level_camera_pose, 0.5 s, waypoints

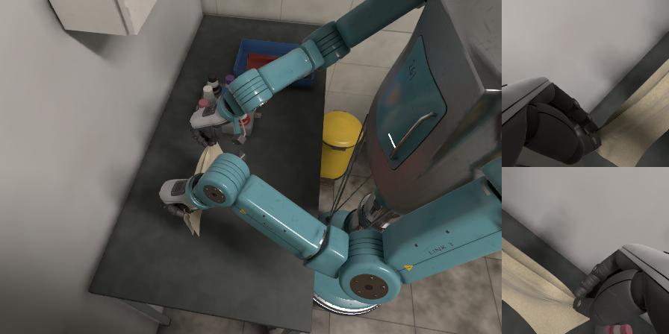R -105 650 488, 1 100 2, -96 0 29, 0, tips 16 47 122, 20 59 125, 5 60 123. L -147 649 303, -2 100 -2, 97 2 -24, 0, tips 17 -41 123, 20 -56 125, 5 -53 124. Base. Camera 885, 0 84 54, 100 0 0
R474662372501600502404500529000t500500500i500500500m500500500 L463662326498600498597502476000t500500500i500500500m500500500 B500500500

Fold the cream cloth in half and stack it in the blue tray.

R474662372502600502404501529000t502513494i500487496m500499500 L463662326498600498597501476000t500485494i499513495m500503498 B512433446
